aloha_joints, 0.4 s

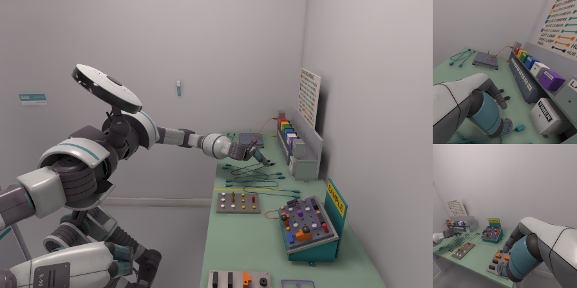R joints 118 118 -68 110 148 -73 -5, 398 -534 407, -6 70 -71, 97 21 13, 13, tips 22 34 153, 23 81 155, 8 54 93. L joints 57 63 -34 119 8 -99 152, 722 508 84, 75 13 -65, 19 -98 3, 13, tips 21 -35 153, 23 -81 155, 9 -55 93. Torso joints 392. Base. Camera 653 -847 786, -15 91 -40, 99 14 -4
[0.993, 1.097, -0.598, 2.074, 0.146, -1.733, 2.644, 0.11, 0.021, -0.035, 0.153, 0.023, -0.081, 0.155, 0.009, -0.055, 0.093, 2.064, 2.051, -1.194, 1.926, 2.591, -1.273, -0.082, 0.11, 0.022, 0.034, 0.153, 0.023, 0.081, 0.155, 0.008, 0.054, 0.093, 0.392, 0.000, 0.000, 0.000]

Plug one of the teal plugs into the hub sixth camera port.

[1.027, 0.981, -0.657, 1.982, 0.027, -1.793, 2.716, 0.11, 0.021, -0.035, 0.153, 0.023, -0.082, 0.155, 0.009, -0.055, 0.093, 2.065, 2.051, -1.192, 1.926, 2.593, -1.274, -0.080, 0.11, 0.022, 0.034, 0.153, 0.023, 0.081, 0.155, 0.008, 0.054, 0.093, 0.391, 0.000, 0.000, 0.000]
